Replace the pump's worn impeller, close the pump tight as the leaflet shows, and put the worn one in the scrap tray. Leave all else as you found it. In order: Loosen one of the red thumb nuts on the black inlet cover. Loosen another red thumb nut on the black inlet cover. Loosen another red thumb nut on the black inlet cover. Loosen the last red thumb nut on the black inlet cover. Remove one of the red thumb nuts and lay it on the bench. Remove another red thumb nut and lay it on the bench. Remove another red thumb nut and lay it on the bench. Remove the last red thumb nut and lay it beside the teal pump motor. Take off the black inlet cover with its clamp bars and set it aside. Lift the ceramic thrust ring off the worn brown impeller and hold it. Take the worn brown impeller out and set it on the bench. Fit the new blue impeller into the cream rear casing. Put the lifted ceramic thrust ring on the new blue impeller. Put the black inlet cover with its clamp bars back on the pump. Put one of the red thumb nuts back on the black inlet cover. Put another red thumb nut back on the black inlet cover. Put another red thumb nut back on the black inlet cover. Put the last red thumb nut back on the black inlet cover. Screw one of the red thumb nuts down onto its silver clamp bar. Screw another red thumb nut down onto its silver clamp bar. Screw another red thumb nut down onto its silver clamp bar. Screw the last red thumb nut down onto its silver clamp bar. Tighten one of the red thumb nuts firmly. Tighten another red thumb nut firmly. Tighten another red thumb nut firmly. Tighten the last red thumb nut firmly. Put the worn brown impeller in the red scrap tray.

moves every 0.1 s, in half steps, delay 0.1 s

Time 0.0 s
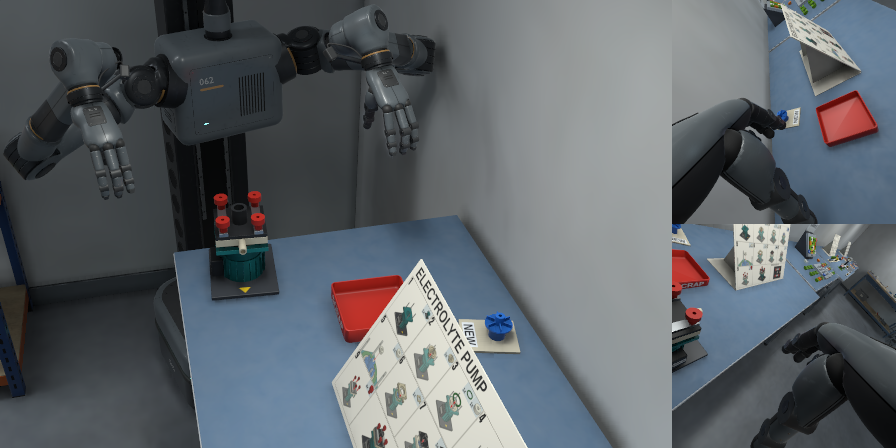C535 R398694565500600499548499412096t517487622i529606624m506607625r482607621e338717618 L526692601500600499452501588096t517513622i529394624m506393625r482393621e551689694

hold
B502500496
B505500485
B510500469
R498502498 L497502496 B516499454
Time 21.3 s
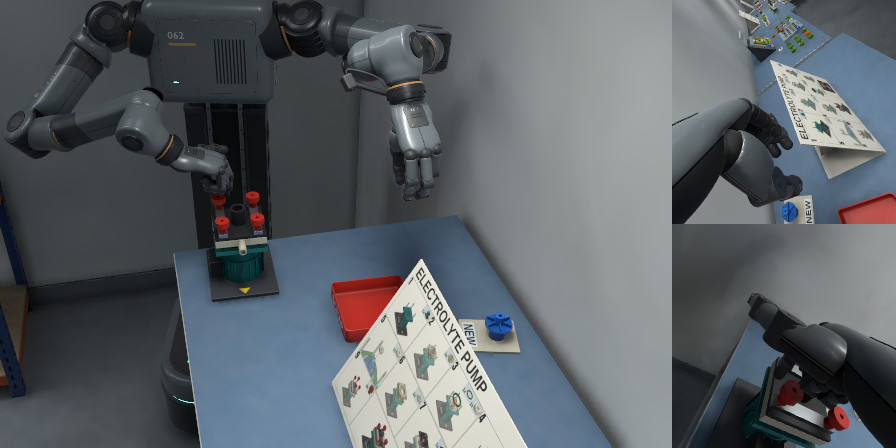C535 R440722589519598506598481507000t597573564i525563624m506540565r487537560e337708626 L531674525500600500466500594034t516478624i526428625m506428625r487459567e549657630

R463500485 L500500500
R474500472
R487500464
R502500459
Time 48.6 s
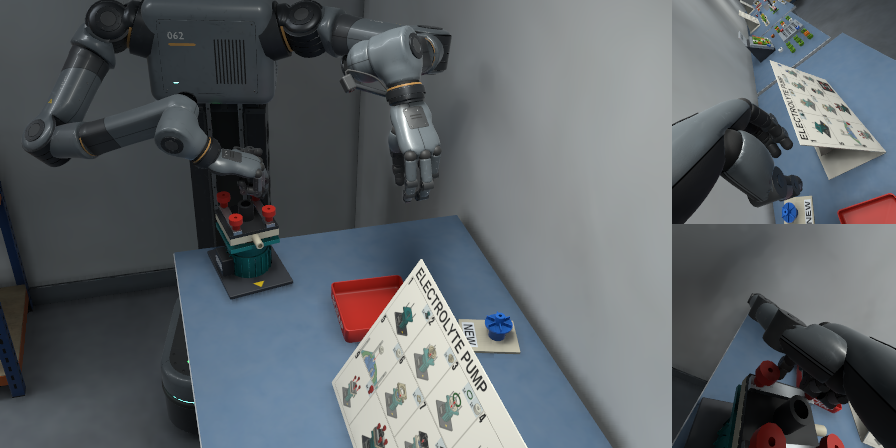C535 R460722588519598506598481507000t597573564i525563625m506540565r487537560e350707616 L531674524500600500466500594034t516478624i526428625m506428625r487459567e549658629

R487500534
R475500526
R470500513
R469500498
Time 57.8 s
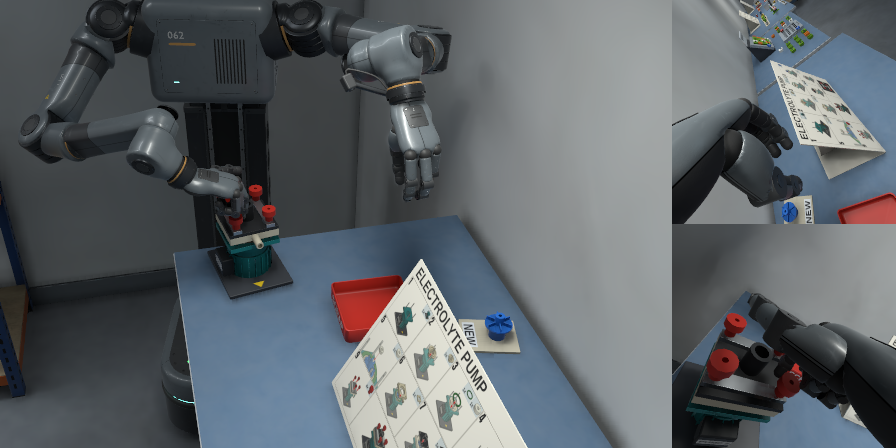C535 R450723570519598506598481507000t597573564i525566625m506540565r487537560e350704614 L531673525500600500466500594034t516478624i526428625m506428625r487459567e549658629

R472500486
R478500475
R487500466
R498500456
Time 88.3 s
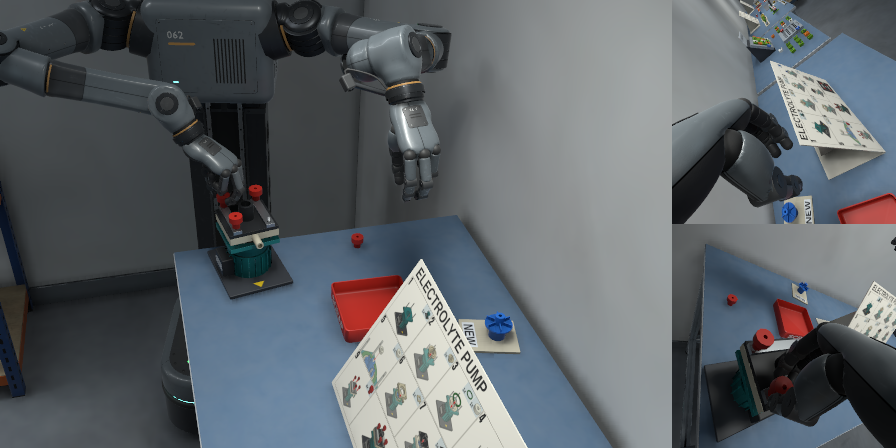C535 R445720587499600500594501467018t517529623i525563624m506565624r487541557e335657608 L531673525500600500466500594034t516478624i526428625m506428625r487459567e549657630

R498500498502426500500r500501499e521480489
R500500498502426500500e520532483
R500498500502418500500e525564478
R498498500502408500500 Le500500500
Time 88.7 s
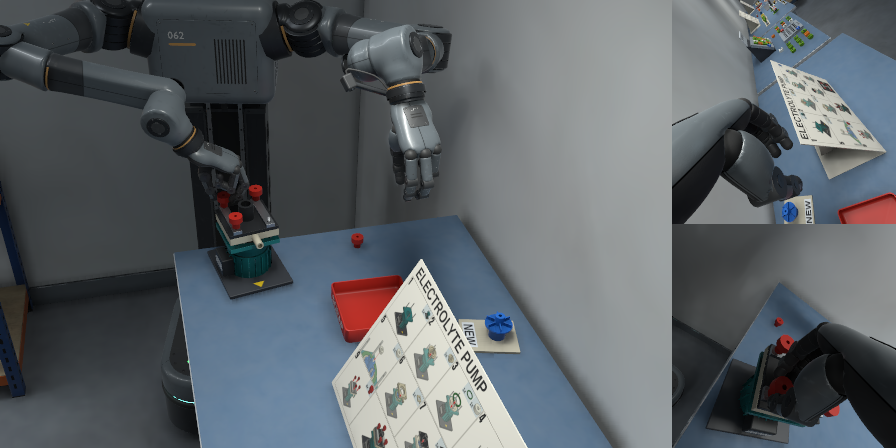C535 R445721587499600499598501522018t517529623i525563625m506565624r486543556e338653606 L531674525500600500466500594034t516478624i526428625m506428625r487459567e549657630

R500496500502402498500
R502494500502400500500e576526465
R502492500502426500500 Le500498500
R502496500502466500500
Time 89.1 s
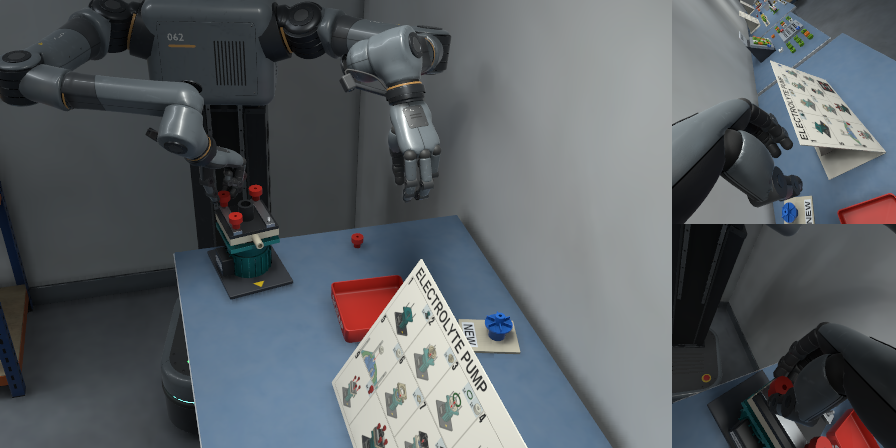C535 R445720587500600500560500580018t517529623i525563625m506565624r486543556e350663599 L531674525500600500466500594034t516478624i526428625m506428625r487459567e549658629

R500498502
hold
hold
R502492500
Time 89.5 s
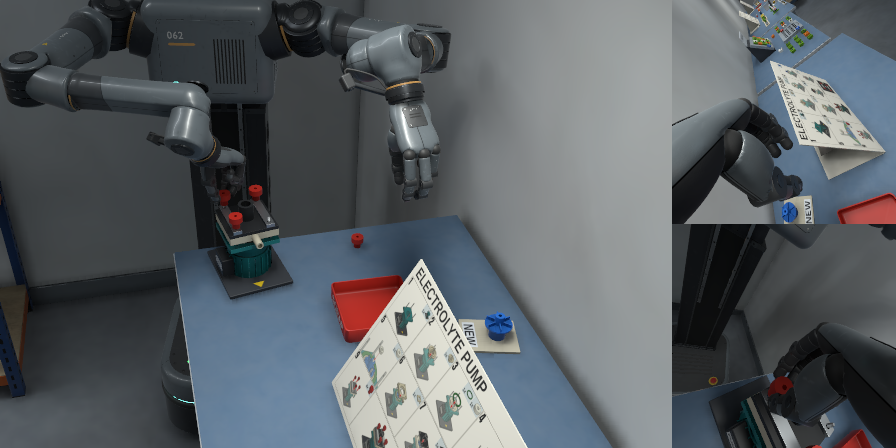C535 R444720587500600500554500584018t517529623i525563625m506565624r486543556e354663598 L531673525500600500466500594034t516478624i526428625m506428625r487459567e549657630

R502478500
R512468500500510500500
R532464499500528500500
R560466497500548502500
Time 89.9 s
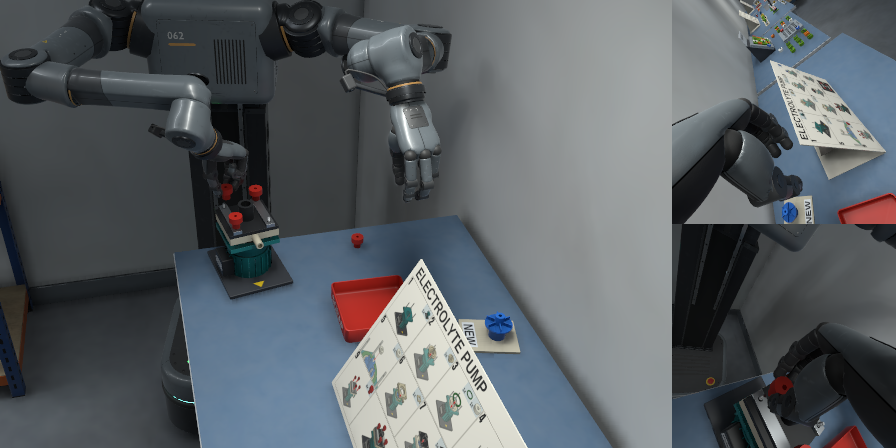C535 R447715587500600500558500581018t517529623i525563625m506565624r486543556e354661598 L531674525500600500466500594034t516478624i526428625m506428625r487459567e549657630

R590474495500562502500
R608486494498570500500t500516495e543468490
R616492493498574500500e555460490
R618500493498576498500e568454492
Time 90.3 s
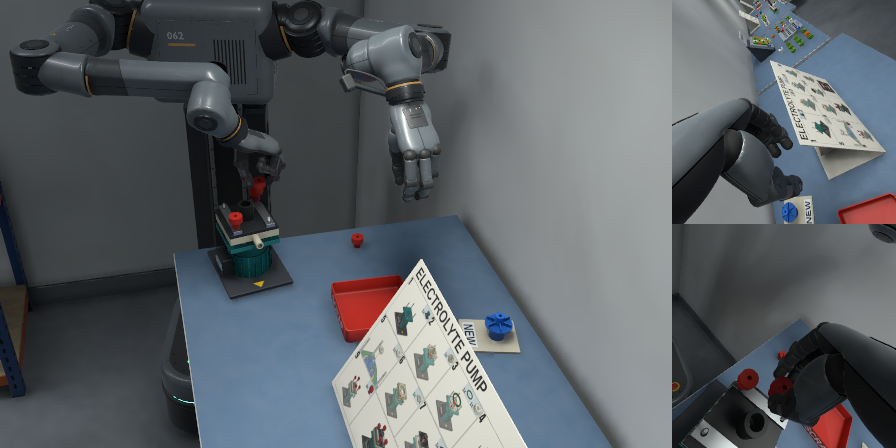C535 R467710585499600500589501546018t517529623i525562625m506565624r486543556e360656596 L531674525500600500466500594034t516478624i526428625m506428625r487459567e549657630

R617506495498576498500e578450497
R611522496498574498500e589452503
R604540495498572498500e591494503
R592560495498574498500e587540501
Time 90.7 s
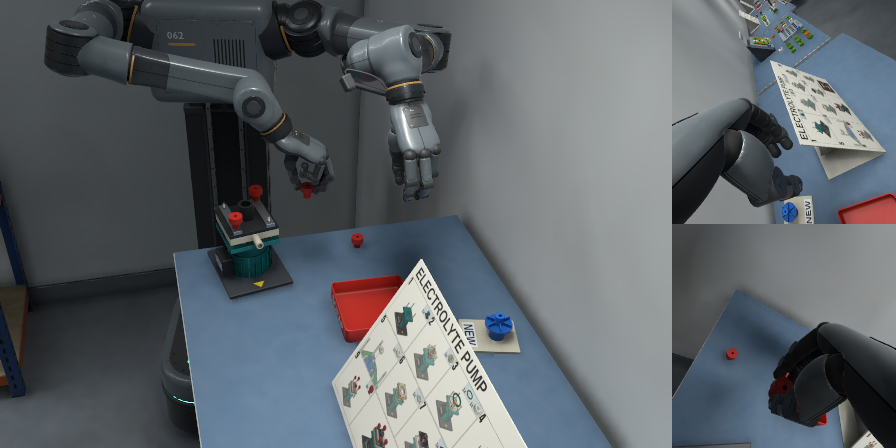C535 R491713584498600501600502491018t516529623i525562625m506565624r486543556e378646595 L531674525500600500466500594034t516478624i526428625m506428625r487459567e549657630

R578582495498576498500
R560598497496576499500
R544608500496576499500
R528608500496572499500
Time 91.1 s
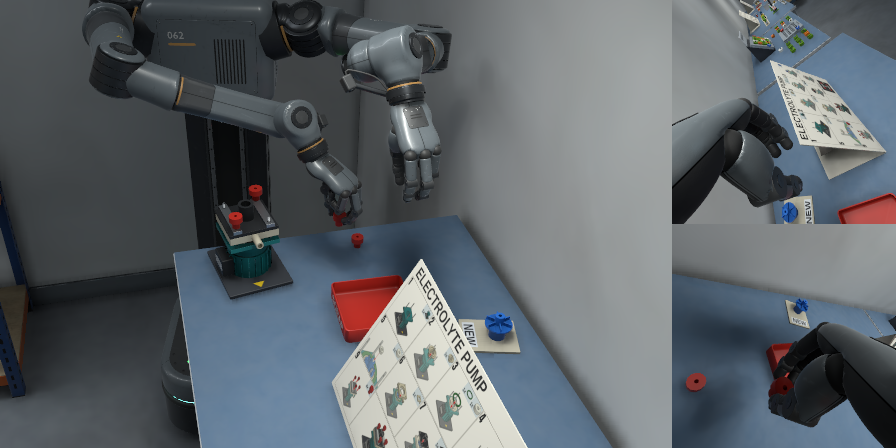C535 R507731583499600501580502439018t516529623i525562625m506565624r486543556e397657597 L531674525500600500466500594034t516478624i526428625m506428625r487459567e549657630

R516602500496566499500
R506588501496552499500e549560533
R502572502498530498500e530550526
R500552500498514500500e515546520
